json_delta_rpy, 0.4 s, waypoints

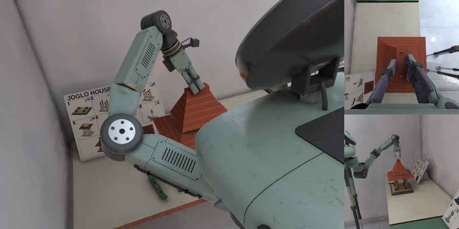R 645 -65 360, -7 -44 -90, -99 15 0, 25. Base. Camera -87 332 768, 78 -32 -53, -43 -90 -10

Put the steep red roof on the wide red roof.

{"arm": {"position": {"x": -0.8, "y": -0.1, "z": -9.5}, "rotation": {"roll": 0.4, "pitch": -0.4, "yaw": 0.0}, "grip": 0.00}, "base": {"forward": 0.0, "left": 0.1, "turn_left": 0.0}}
